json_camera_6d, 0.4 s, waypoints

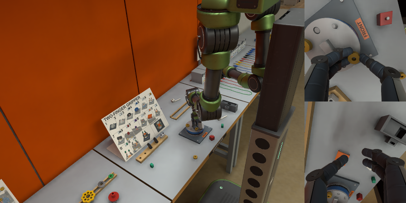R 426 -30 1694, 10 83 56, 98 1 -19, 27, tips 0 -23 146, 12 21 146, -12 22 146. L 289 173 1506, 10 80 59, 27 55 -79, 12, tips 0 15 145, 12 -13 146, -12 -16 146. Base. Camera 1883, -10 -82 -56
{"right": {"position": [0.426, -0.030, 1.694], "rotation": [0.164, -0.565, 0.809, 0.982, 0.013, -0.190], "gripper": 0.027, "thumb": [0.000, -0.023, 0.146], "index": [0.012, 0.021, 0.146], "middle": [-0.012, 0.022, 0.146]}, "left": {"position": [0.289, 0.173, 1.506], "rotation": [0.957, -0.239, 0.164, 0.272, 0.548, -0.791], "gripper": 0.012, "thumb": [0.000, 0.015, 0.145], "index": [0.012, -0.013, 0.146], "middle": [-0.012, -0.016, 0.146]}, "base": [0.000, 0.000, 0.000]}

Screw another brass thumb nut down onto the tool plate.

{"right": {"position": [0.426, -0.030, 1.694], "rotation": [0.164, -0.565, 0.809, 0.982, 0.013, -0.190], "gripper": 0.027, "thumb": [0.000, -0.022, 0.146], "index": [0.012, 0.021, 0.147], "middle": [-0.012, 0.021, 0.146]}, "left": {"position": [0.286, 0.173, 1.506], "rotation": [0.714, 0.332, -0.617, -0.693, 0.461, -0.554], "gripper": 0.000, "thumb": [0.000, 0.008, 0.142], "index": [0.012, -0.010, 0.144], "middle": [-0.012, -0.011, 0.144]}, "base": [0.000, 0.000, 0.000]}
